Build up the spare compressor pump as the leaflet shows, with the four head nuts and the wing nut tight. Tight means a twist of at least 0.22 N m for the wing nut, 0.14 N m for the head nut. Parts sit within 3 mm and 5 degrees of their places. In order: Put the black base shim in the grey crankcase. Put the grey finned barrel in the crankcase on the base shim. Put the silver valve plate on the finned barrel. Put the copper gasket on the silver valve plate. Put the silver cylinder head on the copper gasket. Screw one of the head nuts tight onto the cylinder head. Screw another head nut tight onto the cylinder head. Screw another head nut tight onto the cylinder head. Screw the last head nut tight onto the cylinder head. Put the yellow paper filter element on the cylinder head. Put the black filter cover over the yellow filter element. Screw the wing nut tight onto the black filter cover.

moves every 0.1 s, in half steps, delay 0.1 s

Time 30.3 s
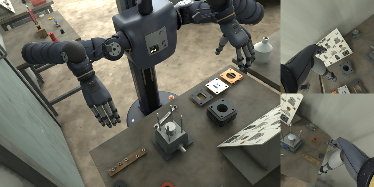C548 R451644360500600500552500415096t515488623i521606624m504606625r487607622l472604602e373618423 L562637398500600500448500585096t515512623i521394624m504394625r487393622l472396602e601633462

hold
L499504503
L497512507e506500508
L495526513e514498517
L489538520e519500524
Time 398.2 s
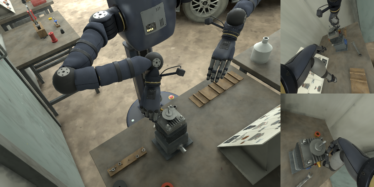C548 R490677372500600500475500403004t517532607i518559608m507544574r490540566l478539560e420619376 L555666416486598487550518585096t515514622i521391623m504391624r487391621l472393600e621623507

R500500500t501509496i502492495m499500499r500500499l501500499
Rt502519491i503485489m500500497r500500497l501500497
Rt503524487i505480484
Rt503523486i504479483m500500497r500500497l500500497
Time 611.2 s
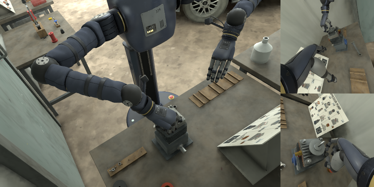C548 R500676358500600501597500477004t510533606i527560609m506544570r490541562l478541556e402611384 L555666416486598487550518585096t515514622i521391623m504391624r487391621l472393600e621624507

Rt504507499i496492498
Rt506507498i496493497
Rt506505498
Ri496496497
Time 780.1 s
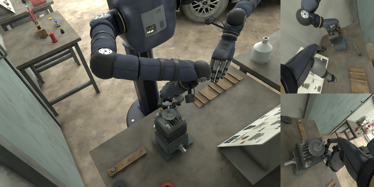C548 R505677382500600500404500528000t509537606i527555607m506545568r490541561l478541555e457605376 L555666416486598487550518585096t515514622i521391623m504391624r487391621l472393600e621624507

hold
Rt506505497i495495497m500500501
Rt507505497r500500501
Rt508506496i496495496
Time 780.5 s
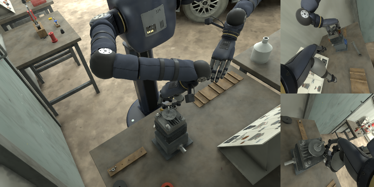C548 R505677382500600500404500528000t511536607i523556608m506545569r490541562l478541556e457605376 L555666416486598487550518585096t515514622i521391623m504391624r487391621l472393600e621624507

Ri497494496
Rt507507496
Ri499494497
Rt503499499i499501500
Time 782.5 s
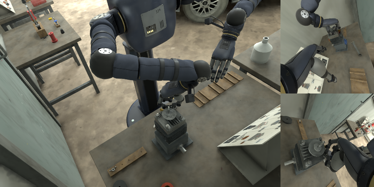C548 R505677382500600500404500528000t513535607i523557608m506545569r490541563l478541556e457605376 L555666416486598487550518585096t515514622i521391623m504391624r487391621l472393600e621624507

Rt506507496i497494496
Rt505507496
hold
Rt501497501i499503500
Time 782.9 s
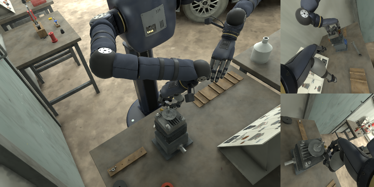C548 R505676382500600499404500528000t518536605i519557608m507545569r490541563l477541556e457605376 L555666416486598487550518585096t515514622i521391623m504391624r487391621l472393600e621624507

Rt501495501i499506500
Rt500495501
Rt497496502i502505500
Rt492498502i506501500
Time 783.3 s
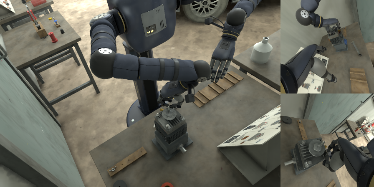C548 R505677382500600499404500528004t518534604i519562607m507545570r490541563l477541556e457605376 L555666416486598487550518585096t515514622i521391623m504391624r487391621l472393600e621624507

Rt489499502i509497500
Rt491500502i507495500
Rt496502502i502495500
Rt501505501i497493498
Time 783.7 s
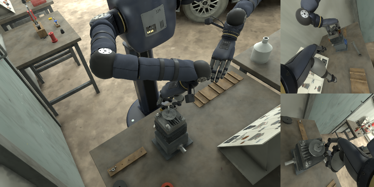C548 R505677382500600499404500528002t508535605i528559607m506545569r490541563l478541556e457605376 L555666416486598487550518585096t515514622i521391623m504391624r487391621l472393600e621624507

Rt506508498i495491497
Rt506506499
Rt506505498i496494497
Rt506505497
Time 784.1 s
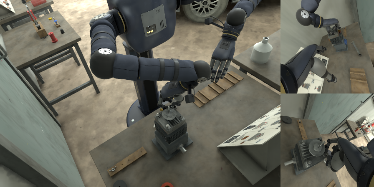C548 R505677382500600500404500528000t510537607i527555608m506545569r490541563l478541556e457605376 L555666416486598487550518585096t515514622i521391623m504391624r487391621l472393600e621624507

Rt506505497i495494496
Rt507506497i496494496
Rt507506496i496494496
Rt506507496i497494496
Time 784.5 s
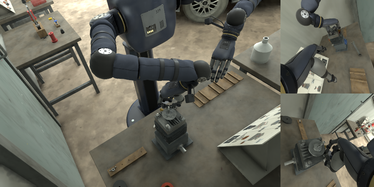C548 R505677382500600500404500528001t514535607i522557608m506545569r490541563l478541556e457605376 L555666416486598487550518585096t515514622i521391623m504391624r487391621l472393600e621624507

Rt505507496
Rt504506497
Rt501497501i499501500
Rt502496501i499504500
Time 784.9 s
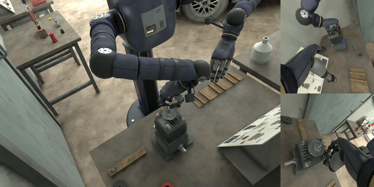C548 R505676382500600499404500528000t518537605i519557608m507545569r490541563l477541556e457605376 L555666416486598487550518585096t515514622i521391623m504391624r487391621l472393600e621624507

Rt501495501i499506500
Rt499496502i501505500
Rt494497502i505503500
Rt490499502i508499500
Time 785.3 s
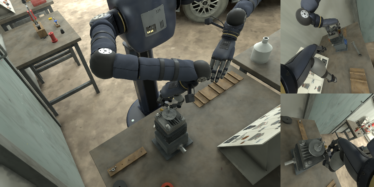C548 R505677382500600499404500528004t518534604i520562607m506545570r490541563l478541556e457605376 L555666416486598487550518585096t515514622i521391623m504391624r487391621l472393600e621624507

Rt489500502i508496500
Rt493501502i504495500
Rt499503501i499494499
Rt505507499i496492497
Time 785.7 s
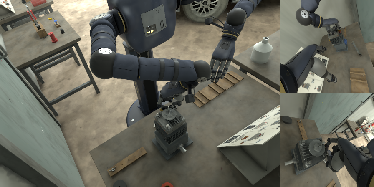C548 R505677382500600500404500528001t507535606i528558607m506545569r490541563l478541556e457605376 L555666416486598487550518585096t515514622i521391623m504391624r487391621l472393600e621624507

Rt506508498i495492497
Rt506505499i496494498
Ri496494497
Rt507505497i496494496
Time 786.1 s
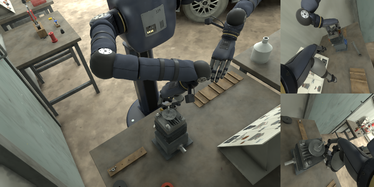C548 R505677382500600500404500528000t510537607i526556608m506545569r490541563l478541556e457605376 L555666416486598487550518585096t515514622i521391623m504391624r487391621l472393600e621624507

Ri496494496
Rt507506496i496494496
Rt506506496i496494496
Rt506507496
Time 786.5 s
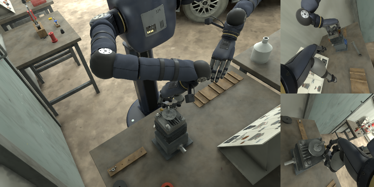C548 R505677382500600500404500528001t514535607i522557609m506545569r490541563l478541556e457605376 L555666416486598487550518585096t515514622i521391623m504391624r487391621l472393600e621624507

Rt505507496
hold
Rt502499499i500503499
Rt502497499i499506499
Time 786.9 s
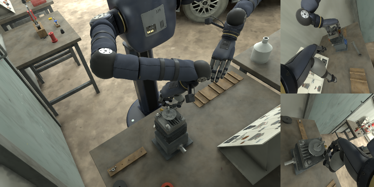C548 R505677383500600500404500528002t517534606i518557608m506545569r490541563l478541556e457605376 L555666416486598487550518585096t515514622i521391623m504391624r487391621l472393600e621624507

Rt500497500i500505500
Rt496498500i504503500
Rt491501500i508499500
Rt489502500i509496500
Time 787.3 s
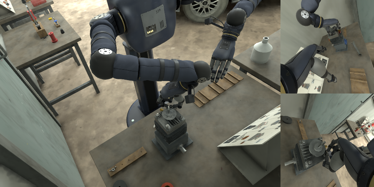C548 R505677382500600500404500528007t516531606i521563607m506545569r490541563l478541556e457606376 L555666416486598487550518585096t515514622i521391623m504391624r487391621l472393600e621624507

Rt492503501i506495500
Rt499505500i501494499
Rt504508499i496492498
Rt506509497i494492497
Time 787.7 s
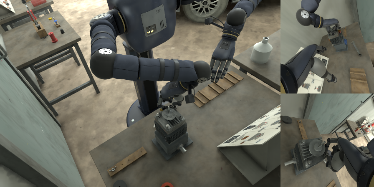C548 R505677382500600500404500528000t508536606i528556607m506545569r490541563l478541556e457606376 L555666416486598487550518585096t515514622i521391623m504391624r487391621l472393600e621624507

Rt506505499i496494498
Rt507505498i497494497
Rt506505497i497494496
Rt506506496
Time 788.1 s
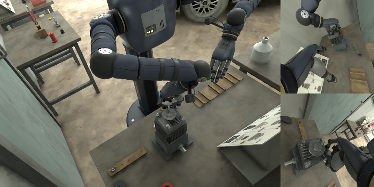C548 R505677382500600500404500528000t511536607i525556608m506545569r490541563l478541556e457605376 L555666416486598487550518585096t515514622i521391623m504391624r487391621l472393600e621624507

Rt506506496i496494496
Rt506506496
Rt506507496i497494496
Rt505507496
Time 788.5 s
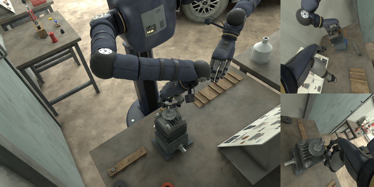C548 R505677382500600499404500528001t515535606i521557608m506545569r490541563l478541556e457605376 L555666416486598487550518585096t515514622i521391623m504391624r487391621l472393600e621624507

Rt504506497
Rt501497501i498502500
Rt502496501i499505500
Rt501495501i499506500
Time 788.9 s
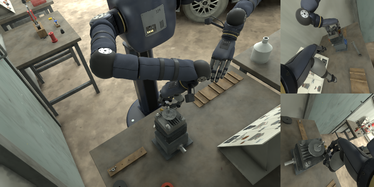C548 R505676382500600499404500528000t518536604i519558607m507545569r490541563l477541556e457605376 L555666416486598487550518585096t515514622i521391623m504391624r487391621l472393600e621624507

Rt498496502i501505500
Rt493497502i505502501
R500504500t490499502i509498500
Rt490500502i508496500
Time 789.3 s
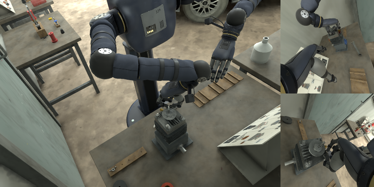C548 R505677382500600499404500528004t514534604i522562608m506545569r490541563l478541556e457605376 L555666416486598487550518585096t515514622i521391623m504391624r487391621l472393600e621624507

Rt495501502i504495500
Rt500504501i498493498
Rt505508499i495491497
Rt506506498i495493497
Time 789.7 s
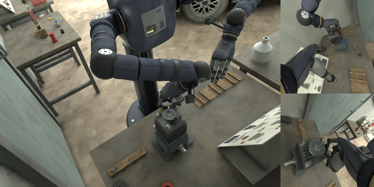C548 R505677382500600500404500528000t509537606i527555607m506545569r490541563l478541556e457606376 L555666416486598487550518585096t515514622i521391623m504391624r487391621l472393600e621624507

Rt506505498
hold
Rt506506497i496494496
Rt507506497
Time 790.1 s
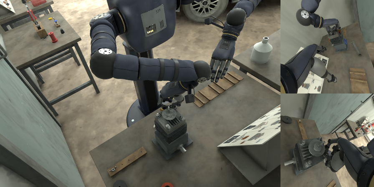C548 R505677382500600500404500528000t511536607i525556608m506545569r490541563l478541556e457606376 L555666416486598487550518585096t515514622i521391623m504391624r487391621l472393600e621624507

Rt507506496i496494496
Rt506507496i496494496
Rt506507496
hold
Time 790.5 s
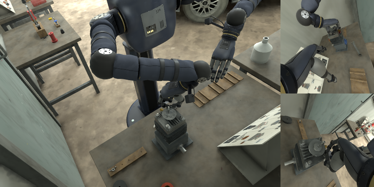C548 R505677382500600499404500528000t516535606i520557608m506545569r490541563l478541556e457606376 L555666416486598487550518585096t515514622i521391623m504391624r487391621l472393600e621624507

Rt502498500i499501500
Rt502498500i498506502
Rt502497500i498508502
Rt500497500i500507502
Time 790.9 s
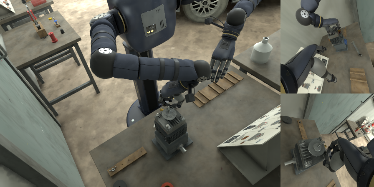C548 R505677383500600499404500528002t518533606i519556605m507545570r490541563l477541556e457605376 L555666416486598487550518585096t515514622i521391623m504391624r487391621l472393600e621624507

Rt495499500i503506502
Rt491501500i508502502
Rt489502500i509497500
Rt493503500i505496500
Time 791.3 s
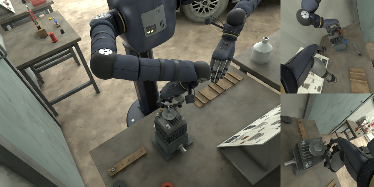C548 R505677382500600500404500528005t512533606i525562608m506545569r490541563l478541556e457606376 L555666416486598487550518585096t515514622i521391623m504391624r487391621l472393600e621624507

Rt500505499i500494499
Rt505508498i496492497
Rt506509498i495491497
Rt506505499i496494498
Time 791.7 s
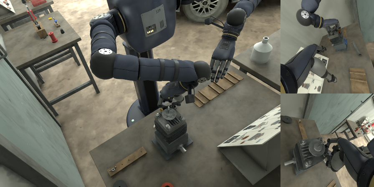C548 R505677382500600500404500528000t509537606i527556607m506545569r490541563l478541556e457606376 L555666416486598487550518585096t515514622i521391623m504391624r487391621l472393600e621624507

Ri496494497
Rt507505497i496494496
Rt508505497i496495496
Ri496495496
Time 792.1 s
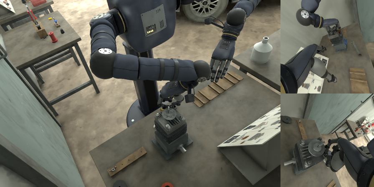C548 R505677383500600500404500528000t510537606i525556608m506545569r490541563l478541556e457606376 L555666416486598487550518585096t515514622i521391623m504391624r487391621l472393600e621624507

Rt508505496i496495496
Rt509505496i497495497
hold
hold
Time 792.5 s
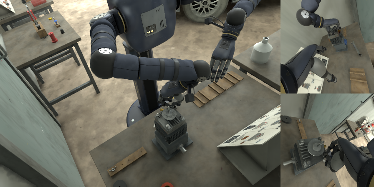C548 R505677383500600500404500528000t512536606i519557607m506545569r490541563l478541556e457606376 L555666416486598487550518585096t515514622i521391623m504391624r487391621l472393600e621624507

Rt506497500i499503501
Rt506496500i499506501
Rt505496500i499506501
Rt498498500i503504500
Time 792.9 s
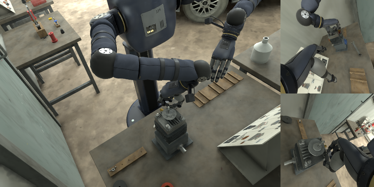C548 R505677383500600499404500528005t518533606i518561608m506545569r490541563l478541556e457606376 L555666416486598487550518585096t515514622i521391623m504391624r487391621l472393600e621624507

Rt492500500i507500500
Rt490502500i510497500
Rt492503500i507495500
Rt497504500i502494499
